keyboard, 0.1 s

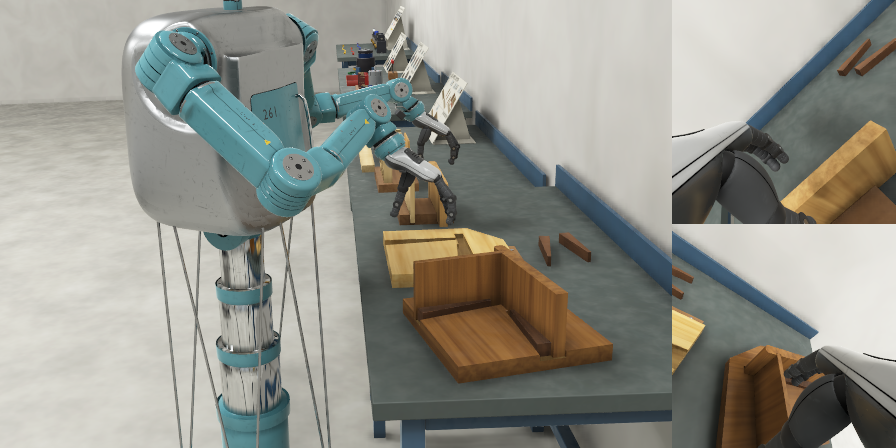R 155 470 1539, 0 100 0, 91 0 -41, 96, tips 15 -12 123, 21 106 124, 4 106 125. L 262 515 2197, 0 100 0, -100 0 0, 67, tips 15 -6 125, 21 -88 126, 4 -88 125. Base. Camera 679, -1 30 95, 100 4 0

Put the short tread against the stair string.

L> a1 w1
